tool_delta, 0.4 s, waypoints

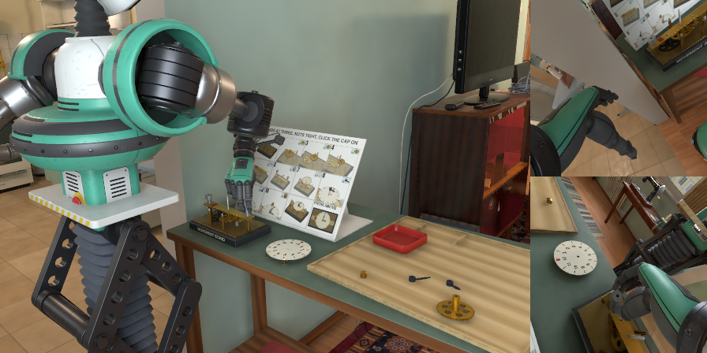R -72 468 1263, 1 100 0, -19 0 -98, 21, tips 13 29 124, 24 65 125, 6 65 126, -10 43 56, -22 42 51. L -455 449 1377, 0 100 0, -68 0 -73, 96, tips 15 12 123, 21 -106 124, 4 -106 125, -13 -107 122, -28 -104 102. Base. Camera 1390, -1 29 96, 100 5 0

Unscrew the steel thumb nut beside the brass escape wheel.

R500500502500500596514t501494500i500507500m500509499r500498506l500499504 L500500500500501500500 B500500500
